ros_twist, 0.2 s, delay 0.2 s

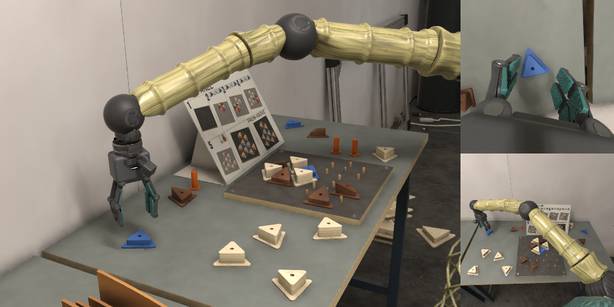R 1028 -249 89, -1 1 -100, 99 10 -1, 65. Base. Camera 1224 821 625, -35 -87 -35, -92 38 -3

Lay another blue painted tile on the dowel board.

twist: {linear: {x: 0.000, y: 0.002, z: -0.041}, angular: {x: 0.00, y: 0.00, z: 0.00}}
gripper: {position: 0.065}
cmd_vel: {linear: {x: -0.001, y: 0.000}, angular: {z: 0.00}}
